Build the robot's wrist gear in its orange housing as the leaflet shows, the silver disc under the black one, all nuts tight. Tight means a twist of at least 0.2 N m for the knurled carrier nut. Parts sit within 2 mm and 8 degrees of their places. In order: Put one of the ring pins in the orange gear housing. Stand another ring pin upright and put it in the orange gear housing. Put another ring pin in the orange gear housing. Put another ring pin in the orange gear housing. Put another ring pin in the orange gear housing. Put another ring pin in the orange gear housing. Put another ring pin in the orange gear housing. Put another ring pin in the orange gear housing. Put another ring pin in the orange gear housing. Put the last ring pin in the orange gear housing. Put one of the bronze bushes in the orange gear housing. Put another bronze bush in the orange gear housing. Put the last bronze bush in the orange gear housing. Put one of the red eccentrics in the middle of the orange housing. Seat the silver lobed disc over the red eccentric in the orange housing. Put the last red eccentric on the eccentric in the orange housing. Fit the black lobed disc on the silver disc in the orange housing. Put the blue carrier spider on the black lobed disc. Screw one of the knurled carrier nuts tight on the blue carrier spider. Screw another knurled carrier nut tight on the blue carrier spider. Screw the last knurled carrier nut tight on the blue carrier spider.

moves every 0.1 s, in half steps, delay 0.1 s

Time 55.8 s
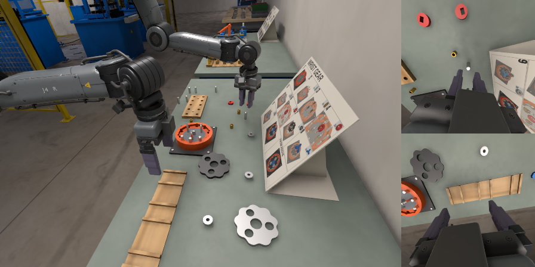C536 R467591346500600500482500402094e381538346 L540612442499600500581500441026e456540472

L500516500
hold
hold
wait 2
L500506500
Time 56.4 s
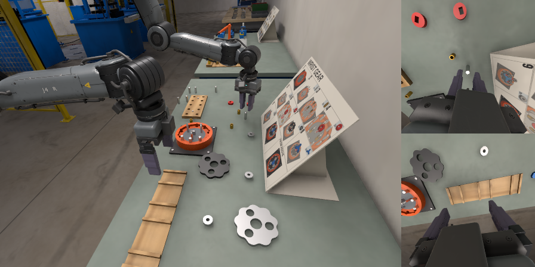C536 R467591346500600500482500402094e381538346 L540614442500600500581500441026e457540473

L500516500
L498526499
L498530499e513496506
L500526500e513496506
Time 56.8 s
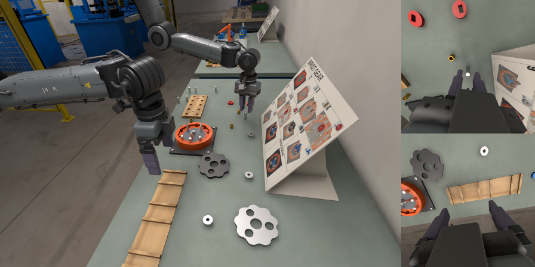C536 R467591346500600500482500402094e381538346 L539618442500600500581500441026e458540473

L502518501
L499510497
hold
hold
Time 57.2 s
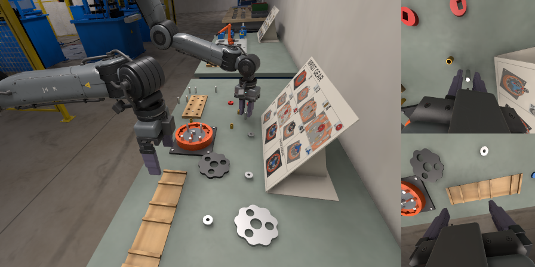C536 R467591346500600500482500402094e381538346 L540621442500600500581500441026e459540473

L500500500500500500473
hold
hold
hold
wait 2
